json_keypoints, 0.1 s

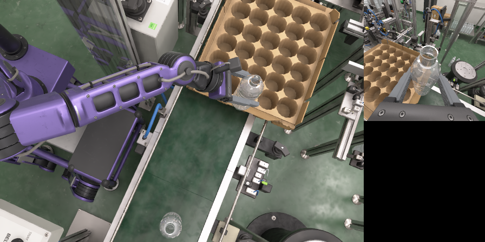R 649 243 256, 73 31 -61, 38 -92 0, 57. Camera 578 -57 1048, -8 19 -98, 92 40 0
{"arm": {"points": [560.7, 206.1, 328.6, 634.0, 278.1, 255.7, 663.5, 207.4, 255.8]}}

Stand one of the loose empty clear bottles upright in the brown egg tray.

{"arm": {"points": [574.1, 246.0, 323.8, 644.6, 319.2, 250.8, 675.4, 254.8, 250.9]}}
